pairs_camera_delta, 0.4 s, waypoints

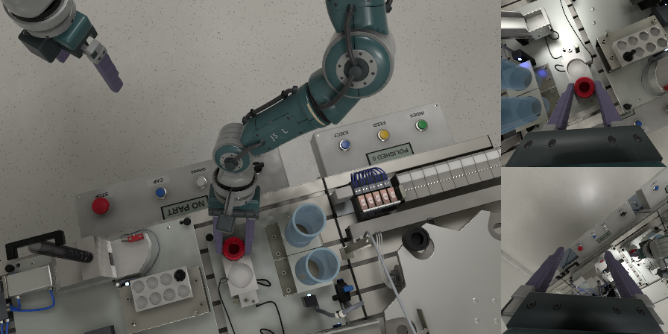R -226 -137 678, 0 25 97, 87 48 -13, 80. L -30 141 866, -3 74 67, -100 -5 1, 40. Camera 1733, 0 -25 -97

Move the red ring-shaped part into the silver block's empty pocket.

L: position x=+0 y=-2 z=-9 rotation rx=+0.0 ry=+0.0 rz=+0.0 grip=-11
